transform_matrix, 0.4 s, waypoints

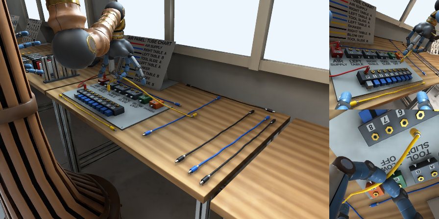R 351 -133 164, 1 -1 -100, 94 35 1, 0, tips 0 -9 165, 123 0 175, 0 10 165, -115 0 177. L 122 297 244, 84 -55 2, -19 -26 95, 195, tips 0 110 179, 110 0 179, 0 -109 179, -109 0 179. Camera -220 -1006 505, 63 64 -44, 72 -70 0
right matrix: -0.354 0.935 0.010 0.351 0.935 0.354 -0.006 -0.133 -0.009 0.007 -1.000 0.164; gripper: 0.000; thumb: 0.000 -0.009 0.165; index: 0.123 0.000 0.175; middle: 0.000 0.010 0.165; ring: -0.115 0.000 0.177
left matrix: 0.513 -0.189 0.837 0.122 0.795 -0.263 -0.546 0.297 0.324 0.946 0.015 0.244; gripper: 0.195; thumb: 0.000 0.110 0.179; index: 0.110 0.000 0.179; middle: 0.000 -0.109 0.179; ring: -0.109 0.000 0.179

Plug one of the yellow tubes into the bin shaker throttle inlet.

right matrix: -0.362 0.932 0.004 0.340 0.932 0.362 0.000 -0.107 -0.001 0.003 -1.000 0.157; thumb: 0.000 -0.002 0.159; index: 0.129 0.000 0.171; middle: 0.000 0.000 0.158
left matrix: 0.514 -0.189 0.837 0.122 0.795 -0.262 -0.547 0.297 0.323 0.946 0.015 0.244; middle: 0.000 -0.110 0.179; ring: -0.110 0.000 0.179
